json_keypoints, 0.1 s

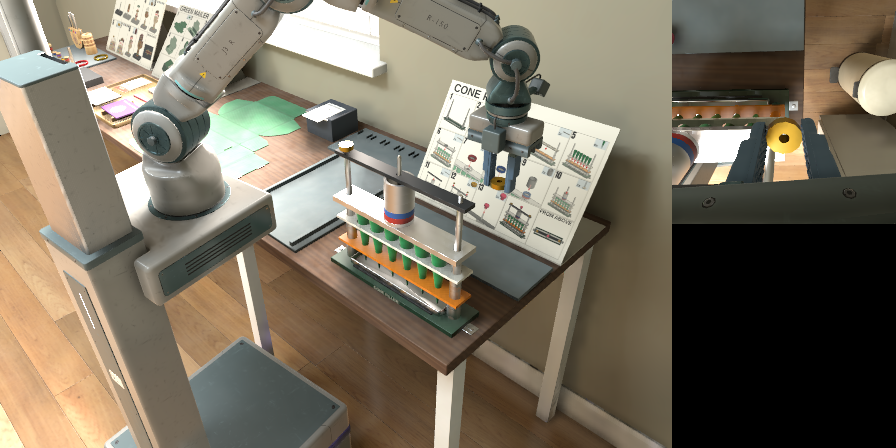R 344 -525 286, 0 0 -100, -4 -100 0, 29. Base. Camera -469 -913 832, 59 57 -58, 66 -75 -7
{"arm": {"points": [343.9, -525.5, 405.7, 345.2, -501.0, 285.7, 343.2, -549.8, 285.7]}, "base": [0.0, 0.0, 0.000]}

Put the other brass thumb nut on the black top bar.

{"arm": {"points": [323.3, -517.2, 436.6, 321.6, -506.7, 316.6, 325.5, -527.4, 316.6]}, "base": [0.0, -0.1, 0.000]}
